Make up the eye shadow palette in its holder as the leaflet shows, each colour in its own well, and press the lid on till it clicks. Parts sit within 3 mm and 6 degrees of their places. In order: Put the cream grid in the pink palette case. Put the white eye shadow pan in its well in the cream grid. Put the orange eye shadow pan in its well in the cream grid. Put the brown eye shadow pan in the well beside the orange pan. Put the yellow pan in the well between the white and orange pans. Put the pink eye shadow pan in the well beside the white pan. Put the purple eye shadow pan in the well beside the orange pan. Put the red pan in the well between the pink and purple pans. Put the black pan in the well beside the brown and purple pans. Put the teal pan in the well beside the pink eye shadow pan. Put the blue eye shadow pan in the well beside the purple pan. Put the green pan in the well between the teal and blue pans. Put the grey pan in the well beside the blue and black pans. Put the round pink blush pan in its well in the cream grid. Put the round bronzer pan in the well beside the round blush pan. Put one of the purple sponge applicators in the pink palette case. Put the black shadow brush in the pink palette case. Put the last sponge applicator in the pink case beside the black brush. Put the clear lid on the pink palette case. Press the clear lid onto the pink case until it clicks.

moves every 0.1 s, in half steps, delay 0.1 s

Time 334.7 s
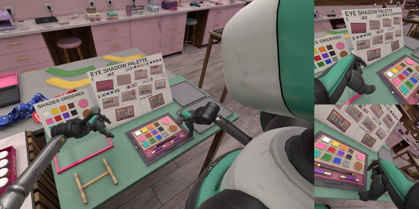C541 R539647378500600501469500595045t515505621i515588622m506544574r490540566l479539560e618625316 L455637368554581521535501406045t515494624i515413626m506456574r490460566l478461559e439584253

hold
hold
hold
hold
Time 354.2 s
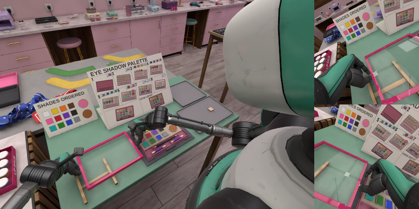C541 R481654367482596481443505582015t515523625i515561626m506543574r490541566l478539559e588622349 L429655330525596510556494417000t515465624i517446626m506456574r490460566l479461560e436577226

Rt500506500i500495500 Lt500495500
Rt500506500i501494500 Lt500495500
Rt500506500i501494500 Lt500499499i500503499
Rt500506500 Lt501494498i501507498m500500499r500500499l500500499
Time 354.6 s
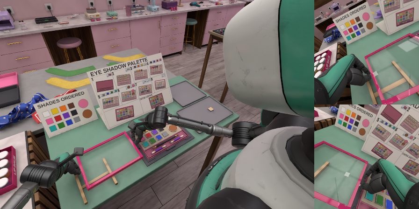C541 R481654367482596481443505582004t515530625i516555626m506543574r490541566l478539559e588622349 L429655330525596510556494417000t515460625i516448626m506456574r490460566l479461560e436577226

Rt500506499 Lt501489496i502512496m500500497r500500497l500500497
Rt500506500 L500502500t502485495i503515494l501500497
R501502498t500505500 Lm500500497r500500497
R500506500t500505500 L500504500i501514494m500500497r500500497l501499498
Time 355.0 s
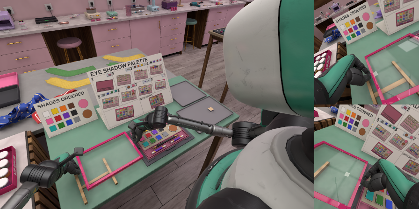C541 R481654367482596481443505582000t515536624i517549625m506543574r490541566l478539559e588622349 L429655330525596510556494417000t515460624i518450625m506456572r490460563l479461557e436577226

R500508500t500503499i500499500 L499506502m500500497l500500498
R501508498t500505498i500497499 L499510502m500500497r500500497l500500498
R501508498t501511496i501490496m500500497r500500498l501500498 L500512500m500500497r500500497l500500498
R499498502t502515494i503485494r500500497 L500498500m500500497l500499498
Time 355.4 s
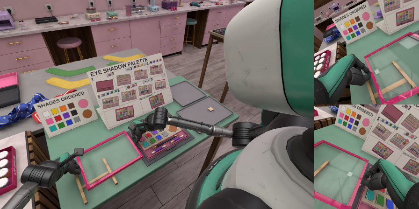C541 R481655366482596481443505582000t515539625i517551625m506543574r490541566l478539559e588622348 L429656330525596510556494417000t515459624i520451625m506456568r490460560l479461555e436578226

R499494502m500500497r500500497l501501497 Lm500500497r500499498l500499498
Rt502514495m500500497r500500497 Lm500500497l500499498
Rm500500497r500500497l500500498 Lm500499498r499499498
Rm500500497r500500497l500500498 Lr499499499l500499499
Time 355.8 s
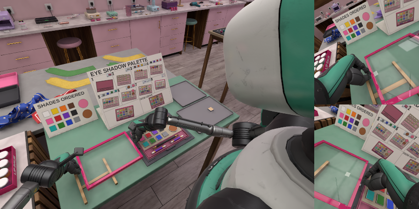C541 R481655367482596481443505582000t514540624i517549625m506544570r490541562l479540556e588622348 L429656330525596510556494417000t514459624i520451625m506456564r491459558l479459552e436578226

Rm500500497r500500497l500500498 Lm500499499r499499499
Rt502513495i502487495 Lt502487495
Rt502504498i501498499m500500501r500500501l500500501 Lt502496498i499504498m500500503r500500502l500501501
Rt501488500i499515501m500500505l500499504 L499504497t501513500i498487501m500502507r500501507l501502506
